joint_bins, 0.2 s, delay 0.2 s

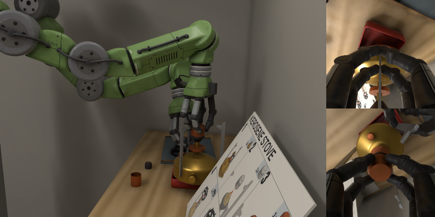R joints -20 53 3 52 127 138 94, 643 12 182, 0 0 -100, 59 81 0, 14, tips 19 -15 145, 18 15 146, -18 16 146, -18 -17 146. L joints -2 23 12 76 157 124 -14, 608 96 100, 14 -35 -93, 93 38 0, 0, tips 19 4 145, 18 -6 146, -18 -7 146, -18 6 147. Torso joints 802. Base. Camera 622 -833 427, -9 97 -22, 99 10 2

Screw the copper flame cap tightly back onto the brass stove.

128 128 127 129 127 129 151 1 128 128 128 129 128 128 129 129 129 129 127 128 128 128 128 128 128 128 128 0 128 128 128 128 128 128 128 128 128 128 128 128 128 128 128 128
